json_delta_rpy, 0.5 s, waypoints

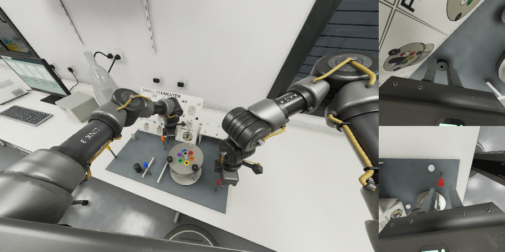R 345 -101 184, 0 0 -100, -100 -3 0, 32. L 614 186 28, -5 13 -99, -95 -32 0, 25. Base. Camera 131 8 687, 69 7 -72, 10 -99 0

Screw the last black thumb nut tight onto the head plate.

{"right": {"position": {"x": 0.0, "y": 0.0, "z": 0.1}}, "left": {"position": {"x": -2.9, "y": -3.0, "z": 55.1}, "rotation": {"roll": 0.0, "pitch": 0.0, "yaw": 1.8}, "grip": 0.00}}
